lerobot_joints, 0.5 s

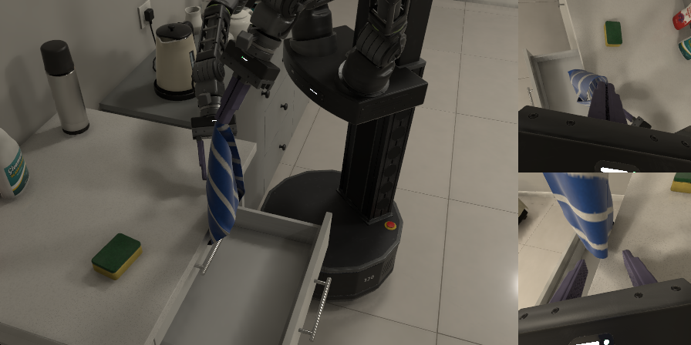R joints -11 77 41 62 -40 26 -27, 611 321 959, 23 73 -65, 95 -31 -1, 59. L joints 18 15 5 72 -14 59 5, 629 416 1195, 50 0 -86, 29 -94 17, 2. Torso joints 592. Camera 963 1243 1807, -34 -68 -65, -89 45 0
{"right_j1.pos": -11.1, "right_j2.pos": 77.0, "right_j3.pos": 40.8, "right_j4.pos": 62.2, "right_j5.pos": -39.9, "right_j6.pos": 26.1, "right_j7.pos": -27.1, "right_grip.pos": 54, "left_j1.pos": 17.9, "left_j2.pos": 14.9, "left_j3.pos": 5.5, "left_j4.pos": 72.4, "left_j5.pos": -13.6, "left_j6.pos": 58.7, "left_j7.pos": 4.7, "left_grip.pos": 2, "t1.pos": 591.9}

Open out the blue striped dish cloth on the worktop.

{"right_j1.pos": -16.0, "right_j2.pos": 87.8, "right_j3.pos": 47.8, "right_j4.pos": 43.1, "right_j5.pos": -37.8, "right_j6.pos": 36.7, "right_j7.pos": -40.3, "right_grip.pos": 43, "left_j1.pos": 17.9, "left_j2.pos": 14.9, "left_j3.pos": 5.5, "left_j4.pos": 72.5, "left_j5.pos": -13.5, "left_j6.pos": 58.7, "left_j7.pos": 4.6, "left_grip.pos": 0, "t1.pos": 591.9}
